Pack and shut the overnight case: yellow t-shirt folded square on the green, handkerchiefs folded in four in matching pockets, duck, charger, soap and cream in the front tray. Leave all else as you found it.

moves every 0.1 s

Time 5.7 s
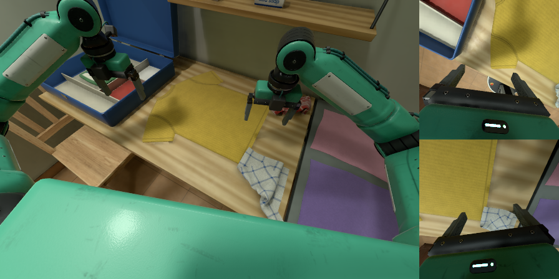C555 R545590336500600500599500483110e622574303 L431579353500600500599500483110e360563308 E510555

R501499499 L501499499
E505490
E516465
E531432
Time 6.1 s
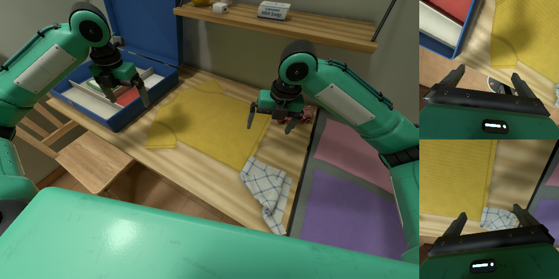C552 R547591335500600500598500481110e624574300 L434580354500600500598500481110e362564310 E511553

E544403
E550391
E546398
E534426
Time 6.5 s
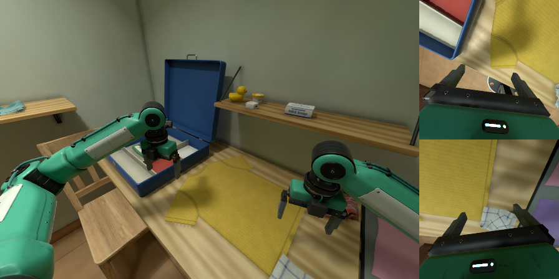C525 R567601315500600500592500461110e635584266 L460589358500600500592500461110e381574330 E523526

hold
hold
hold
hold
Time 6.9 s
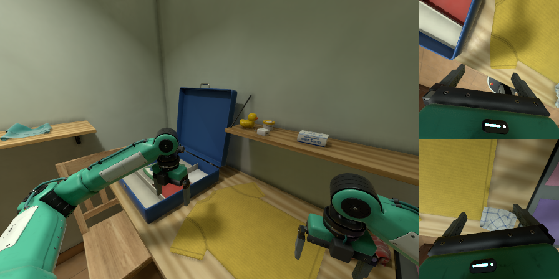C520 R571603311500600500590500457110e637587258 L466592358500600500590500457110e386576334 E526520

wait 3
E493501
E472505
E441510
E408516
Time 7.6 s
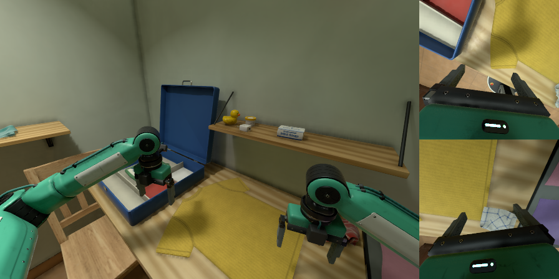C521 R558602321500600500596500471110e631586278 L447591352500600500596500471110e371575317 E517522

E380520
E362524
E354525
E359525
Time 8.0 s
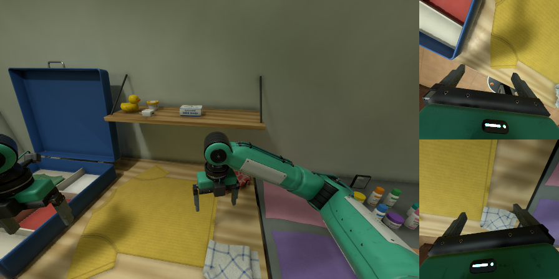C527 R496600338500600500596500528110e580584342 L386589303500600500596500528110e342573232 E484527

E376521
E405516
E440510
hold
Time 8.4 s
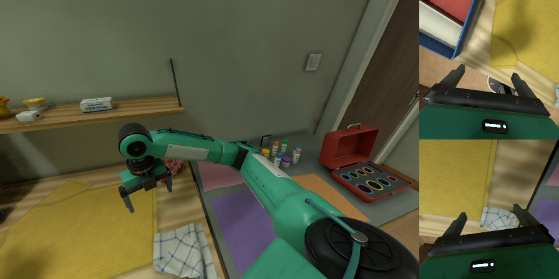C531 R453598328500600500578500563110e529582365 L365587254500600500578500563110e352571171 E461531

hold
hold
hold
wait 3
R501497499 L501496499
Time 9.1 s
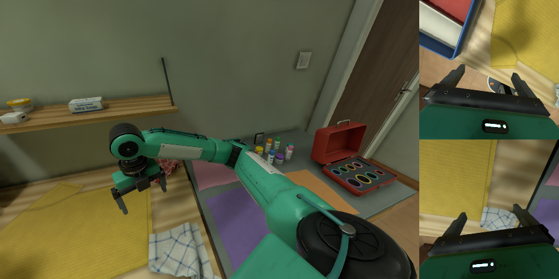C531 R450598327500600500576500565110e525582366 L364587251500600500576500565110e353571168 E460531

R501491499e500492500 L501490499e500492501
R501484500e500485500 L501484500e500484501
R502478500e500480500 L502478500e500480502
R502475500e499478500 L502474500e499480504
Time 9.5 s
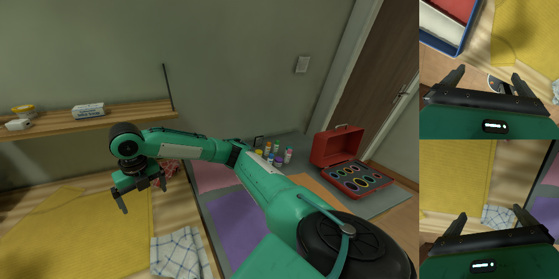C531 R450597327500600500576500565110e525583366 L364586251500600500576500565110e353572168 E460531

R501474500e499477500 L501473500e499479504
R501476500e499478500 L501475500e499479503
R501479500e500480500 L502479499e500480501
R501480500e500480500 L502480499e500480501
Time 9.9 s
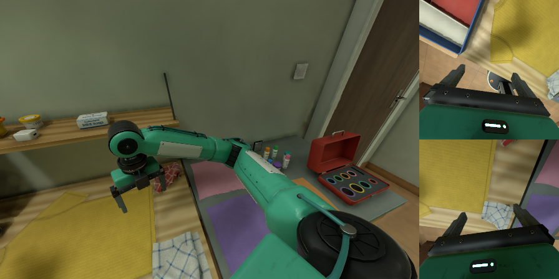C531 R450597327500600500576500565110e525582366 L365585251500600500576500565110e353572168 E460531

R501480499e500480500 L501480500e500481502
R501478499e500479500 L501478500e500480502
R501477500e500479500 L502477500e500478502
R502477500e500479500 L502476499e500478502
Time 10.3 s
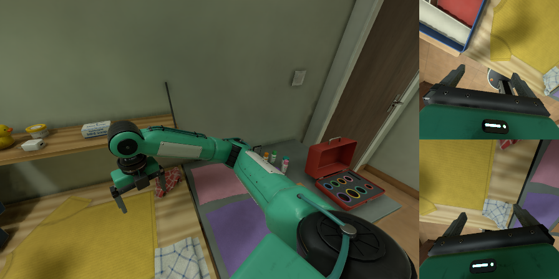C531 R450597327500600500576500565110e525582366 L365586251500600500576500565110e353572168 E460531

R502479500e500480500 L501478500e500480502
R501479500e500480500 L501480500e500480502
R501483500e501482500 L502483500e500482500
R502489499e502487499 L502489499e500486500
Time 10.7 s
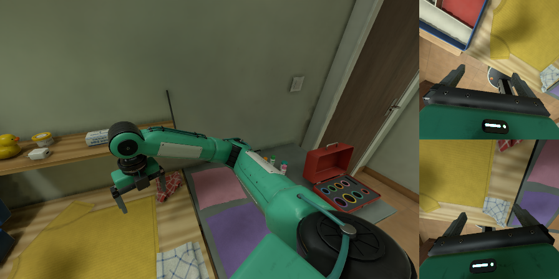C531 R450598327500600500576500565110e525582366 L365586251500600500576500565110e353572168 E460531

hold
L501498500
hold
hold
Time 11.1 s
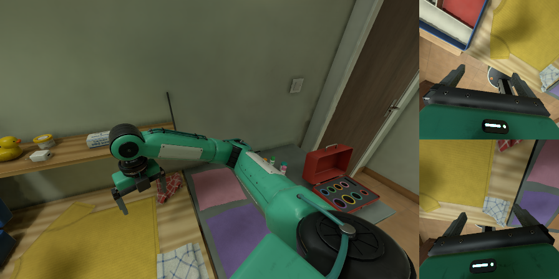C531 R450599327500600500576500565110e526582365 L365587251500600500576500565110e354571167 E460531

R501499500
B500501499
B500508495
B500518489
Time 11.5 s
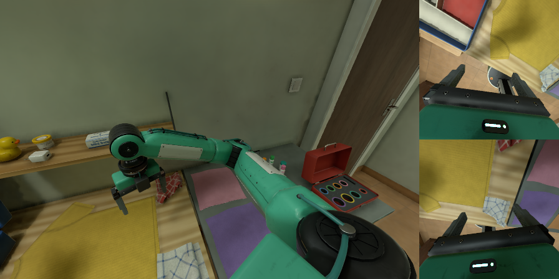C531 R450599327500600500576500565110e525582365 L364587251500600500576500565110e353571167 E460531

B501529482
B502540476
B502550470
B503557465
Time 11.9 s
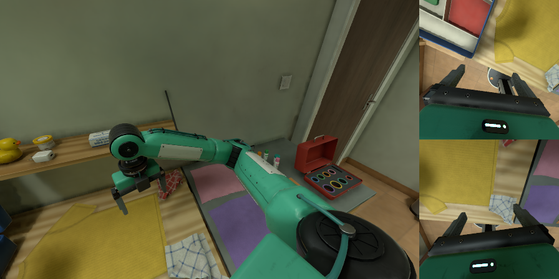C531 R450599327500600500576500565110e525582365 L364587251500600500576500565110e353571167 E460531

B503561462
B503566460
B504567459
B504566459
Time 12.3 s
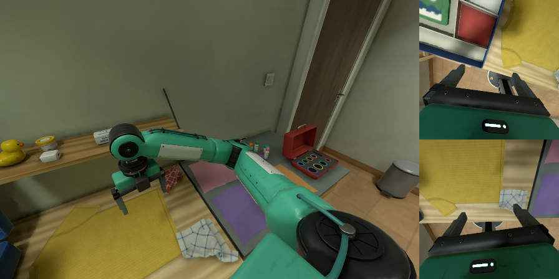C531 R450598327500600500576500565110e526582368 L364587251500600500576500565110e357571168 E460531

B503562462
B503558464
B503551468
B501542474
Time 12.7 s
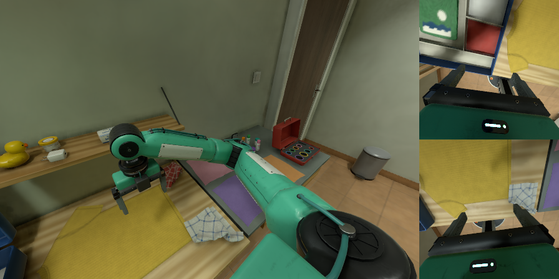C531 R451599328500600500576500565110e527582368 L365587251500600500576500565110e356571168 E460531

B501533480
B501522487
B500510494
hold
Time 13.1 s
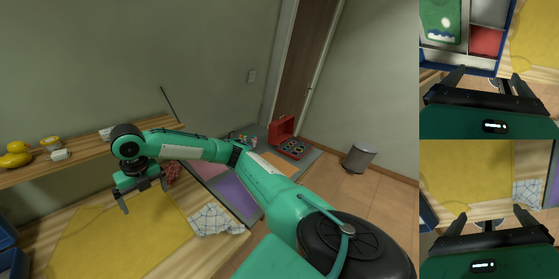C531 R451599328500600500576500565110e527582366 L365587251500600500576500565110e354571168 E460531

hold
hold
hold
R500499499
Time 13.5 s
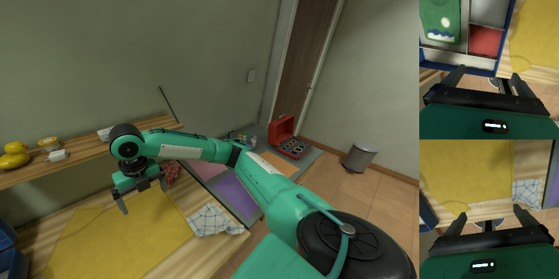C531 R450599327500600500576500565110e525582365 L364587251500600500576500565110e353571167 E460531

E513506
E540517
E574531
L502499500 E604543
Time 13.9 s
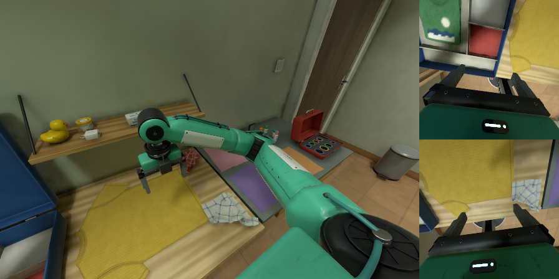C536 R471597336500600500587500549110e552580359 L372585277500600500587500549110e345569197 E471536

E624551
E628552
E616548
E589537
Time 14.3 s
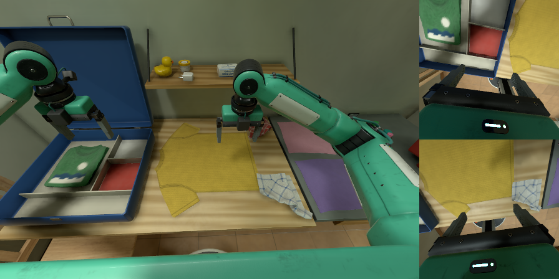C548 R529592340500600500600500498110e611576319 L414581339500600500600500498110e350565283 E501548

E554522
hold
hold
hold
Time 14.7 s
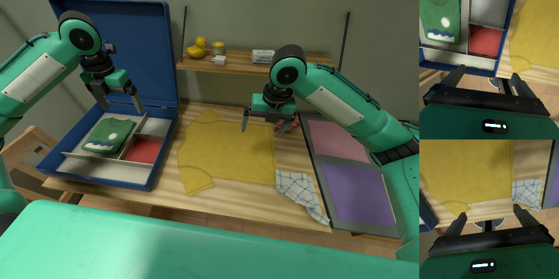C551 R543591336500600500599500485110e621575304 L429580350500600500599500485110e359564304 E509552

hold
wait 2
R504504497500493500494e507495496 L508504492500507500494e501498502
R507509494500487500487e514489492 L516510486500514500487e500495502
R509511493500484500500e517486490 L520512484500516500500e501494503
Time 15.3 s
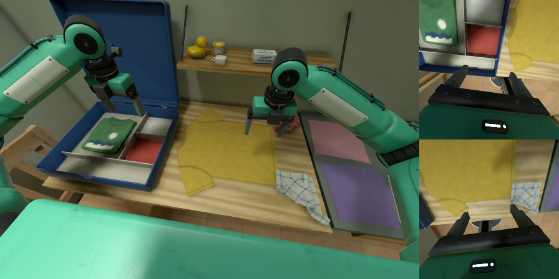C551 R544593335500600500600500494097e624573302 L432582348500600500597500475097e359563304 E509552

R510511493500484500494e517486489 L522513484500516500494e503494506
R510512493500484500500e517486489 L522515484500516500500e503492505
R510512493500484500493e516487489 L522516483500517500493e505496507
R509511493500484501500e514487489 L521514482500516500500e507503509
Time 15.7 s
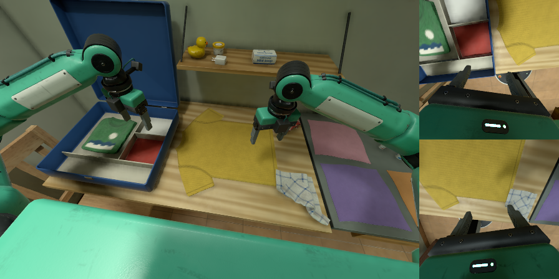C551 R548599332501600500598500519084e631567298 L441589341500600500588500452084e360560306 E509552

R509512493500484501494e513488489 L522514481500516499494e509507510
R510513493501484500500e510494490 L523515481500516499500
R510513493501484500493 L522516482500516500493
R510514493500484500500 L523517482500516500500
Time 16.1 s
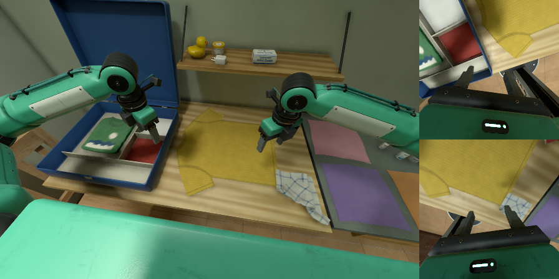C551 R552605330500600500591500542071e636564293 L451596334500600500574500433071e364564311 E509552

R510515493500484500494 L523517482500516500494
R510515493500484500500 L522517483500516500500
R510515493500484500494 L521518483500516500494
R509516493500484500500 L521519484500516500500
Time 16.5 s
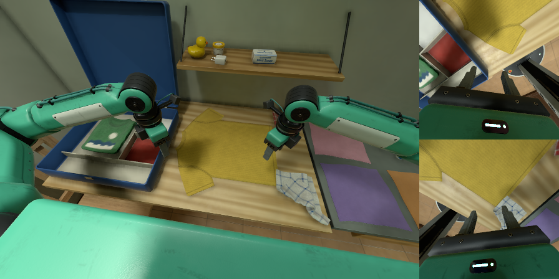C551 R556612327500600500578500563059e640567288 L460604327500600500556500417059e370569316 E509552

R508517492500484500493 L520520484500516500493
R508518493500484500500 L519521485500516499500
R507518493500484500494 L518522485500516499494
R507520494500484500500 L516524484500516500500
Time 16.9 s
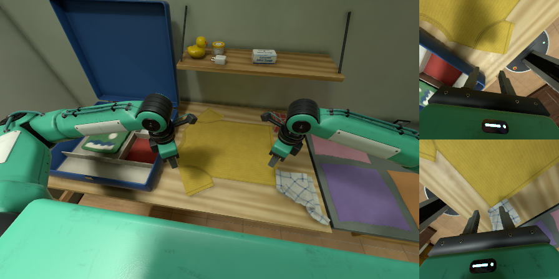C551 R560620325500600500560500580046e643570283 L468614321500600500534500406046e377576321 E509552

R506523495500485500495 L515527485500516500495
R506527494501485500500 L515533486500516500500
R506530494501484500494 L515537486500515500494
R507531495500484500500 L514539486500515500500
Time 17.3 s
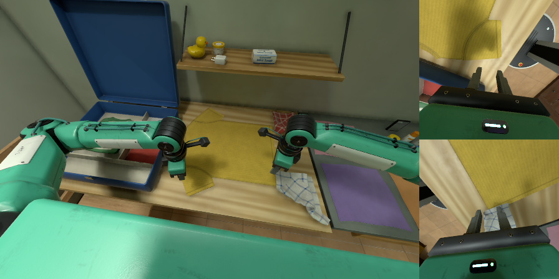C551 R562631323500600500540500592035e645574279 L475628315499600500511500401035e384585322 E509552

R506530496500485500495e502506494 L513539487500516499495
R505527496500484500500 L510534488500516499500
R504522497500485500500 L508527489500515500500e508509501
R502512498500491500500 L505514494501509500500
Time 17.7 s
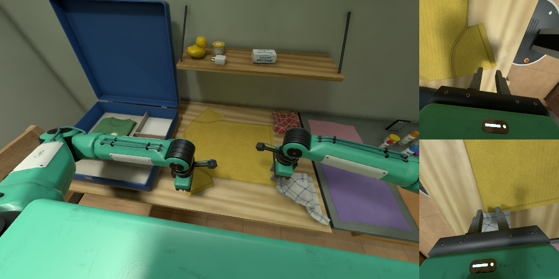C551 R565643321500600500517500598030e645576276 L480643310500600499487499401030e388592322 E509552

L501504498
R499499499
hold
hold
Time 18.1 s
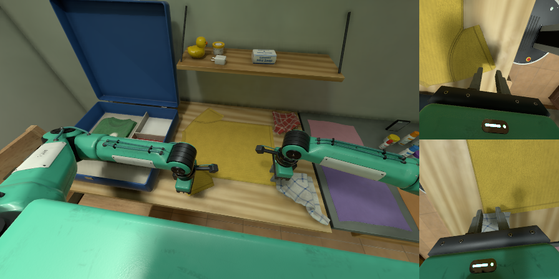C551 R565645321500600500515500599030e645577276 L480644309500600500485500401030e389592322 E509552

hold
hold
R499499498 L500498499
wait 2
R500499499
L499500499
R501503499 L499504499
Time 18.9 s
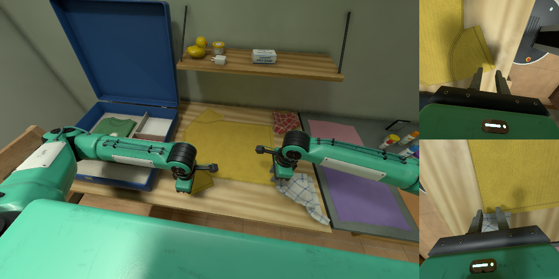C551 R565644321500600500515500599030e645577276 L480644309500600500485500401030e389592322 E509552

R502511499 L499512500
R503517498 L498518500
R503518498 L498519500
R502517498 L499517500
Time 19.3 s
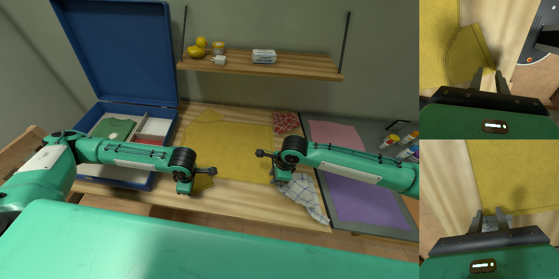C551 R566651321500600500515500599030e645579275 L480651310500600500485500401030e388594320 E509552

R500514499 L499513500
R499510499 L499510499
R499507499 L500508499
R500504500 L500505499
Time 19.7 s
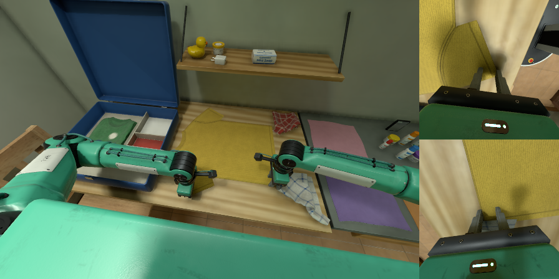C551 R566656321500600500515500599030e645581275 L480656310500600500485500401030e388597319 E509552

L500502499
hold
hold
R499501500500500500495 L500500500500500500495
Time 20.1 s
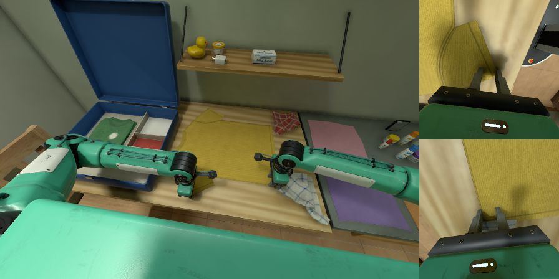C551 R566656321500600500515500599030e645582275 L480656310500600500485500401030e388597319 E509552

R500501500500500500490 L500500500500500500490
R500501500 L500500500
R500501500500500500497 L500500500500500500497
R500501501 L500500501
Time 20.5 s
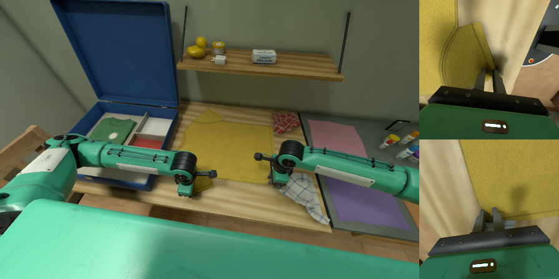C551 R566656321500600500515500599017e645582275 L480656310500600500485500401017e388597319 E509552

R500501501500500500495 L500500501500500500495
L500500502
R500501501500500500497 L500500502500500500497
hold
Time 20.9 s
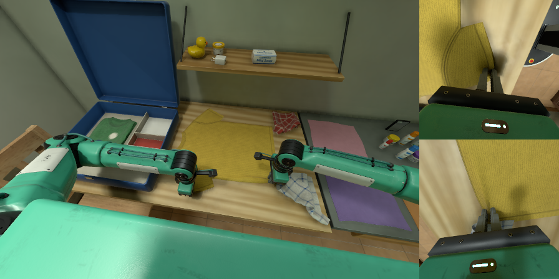C551 R566656322500600501515499599008e644582275 L480656311500600500485500401009e388596319 E509552

R501501500 L500501501
R501501500500500500497 L500501501500500500497
R500501501
L499500500500500500504
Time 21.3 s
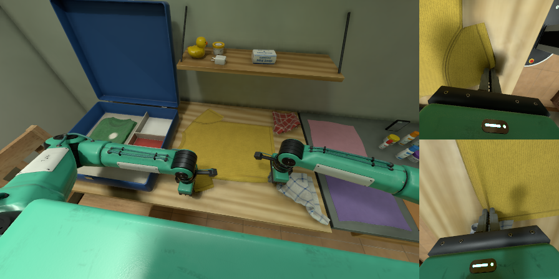C551 R566656323499600501515500599005e644581275 L480656312500600500485500401003e388596319 E509552

R500501500
hold
R500501500500500500490 L500500499500500500495
hold
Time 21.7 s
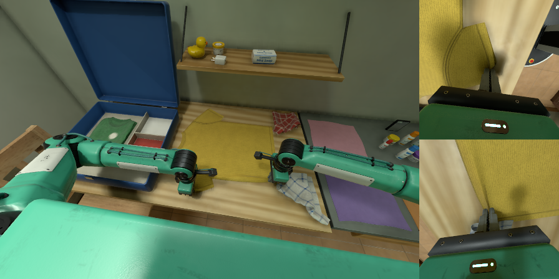C551 R566656323499600500515500599003e644581275 L480656312500600500485500401002e388596319 E509552

L500500500
hold
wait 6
R500496501 L500491501
R500491501 L500481503
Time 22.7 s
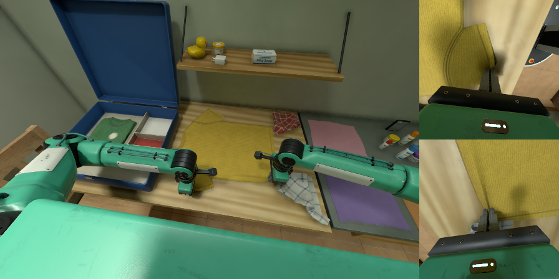C551 R566656323499600500515500599003e644581275 L480655312500600500485500401002e388596319 E509552

R500487502 L500476505
R500486502 L501475505
R500488502 L501476506
R500490503 L501478508
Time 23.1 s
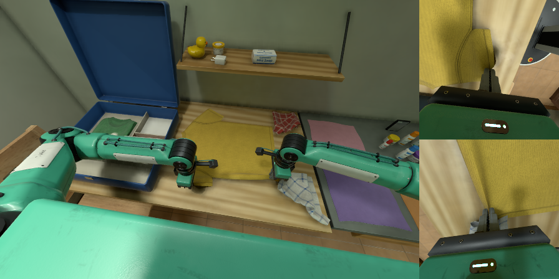C551 R567651324499600500515500599003e645579276 L480644315500600500485500401002e388591322 E509552

R501491505 L501479511
R501492505 L502480515
R501493505 L503483517
R501494506 L503485519
